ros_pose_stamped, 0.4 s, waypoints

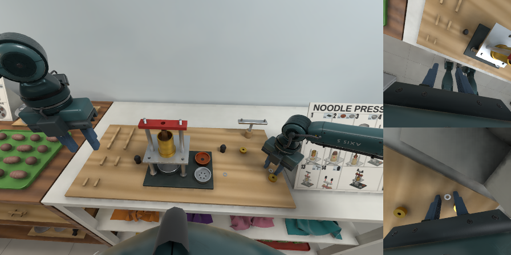R 411 -334 24, 0 0 -100, -85 -53 0, 30. L 389 232 243, 1 -1 -100, 3 -100 1, 42. Base. Camera 112 -7 538, 73 -7 -68, -9 -100 0
right_pose: {position: {x: 0.4114, y: -0.3338, z: 0.0241}, orientation: {x: 0.875, y: -0.485, z: 0.001, w: 0.002}}
right_gripper: {position: 0.0300}
left_pose: {position: {x: 0.3887, y: 0.2318, z: 0.2425}, orientation: {x: 1.000, y: 0.014, z: 0.004, w: 0.003}}
left_gripper: {position: 0.0419}
base: {forward: 0.0000, left: 0.0000, turn_left: 0.000}

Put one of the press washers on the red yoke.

right_pose: {position: {x: 0.4114, y: -0.3337, z: 0.0229}, orientation: {x: 0.875, y: -0.485, z: 0.000, w: 0.002}}
right_gripper: {position: 0.0120}
left_pose: {position: {x: 0.3888, y: 0.2316, z: 0.2421}, orientation: {x: 1.000, y: 0.014, z: 0.004, w: 0.003}}
base: {forward: 0.0001, left: 0.0001, turn_left: 0.000}
